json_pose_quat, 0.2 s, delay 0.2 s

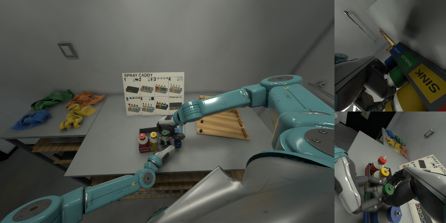R 399 -220 127, -1 -1 -100, 90 45 -1, 34, tips 15 28 124, 24 78 125, 7 77 126. L 404 -214 99, 91 -41 -7, 41 91 -2, 16, tips 7 -26 123, 14 -70 125, 7 -45 63. Base. Head -32 45. Camera 113 -43 616, 60 -38 -70, -54 -84 0
{"right": {"position": [0.399, -0.220, 0.127], "rotation": [0.001, -0.526, -0.850, 0.006], "gripper": 0.034, "thumb": [0.015, 0.028, 0.124], "index": [0.024, 0.078, 0.125], "middle": [0.007, 0.077, 0.126]}, "left": {"position": [0.404, -0.214, 0.099], "rotation": [0.667, 0.147, 0.715, -0.149], "gripper": 0.016, "thumb": [0.007, -0.026, 0.123], "index": [0.014, -0.070, 0.125], "middle": [0.007, -0.045, 0.063]}, "base": [0.000, 0.000, 0.000], "head": [-0.565, 0.781]}

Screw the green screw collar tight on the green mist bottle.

{"right": {"position": [0.401, -0.218, 0.127], "rotation": [-0.001, -0.665, -0.747, 0.004], "gripper": 0.028, "thumb": [0.015, 0.034, 0.124], "index": [0.024, 0.077, 0.125], "middle": [0.007, 0.076, 0.125]}, "left": {"position": [0.403, -0.211, 0.086], "rotation": [0.660, 0.155, 0.721, -0.141], "gripper": 0.001, "thumb": [0.017, -0.052, 0.115], "index": [0.019, -0.041, 0.115]}, "head": [-0.568, 0.779]}
